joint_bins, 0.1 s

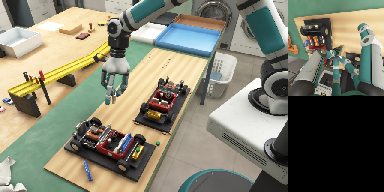R joints -30 30 96 23 56 140, 511 352 161, -15 29 -95, -56 -81 -16, 10, tips 0 -13 146, 89 -29 145, 7 11 146, -6 10 147, -90 -29 145. Torso joints 687. Base. Camera -86 715 730, 57 -50 -65, -66 -75 0

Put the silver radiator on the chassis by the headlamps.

131 122 136 126 124 94 0 128 128 128 128 128 128 129 128 128 127 127 127 128 128 128 128 128 128 128
